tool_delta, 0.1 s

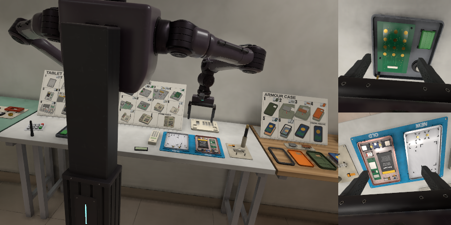R 207 447 1171, 0 100 0, -98 0 18, 110. L -440 546 1224, 0 100 0, -100 0 8, 96. Base. Camera 1400, 3 34 94, 100 -9 0

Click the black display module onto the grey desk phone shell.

R500500500500500500500 L499499497500500500500 B500500500
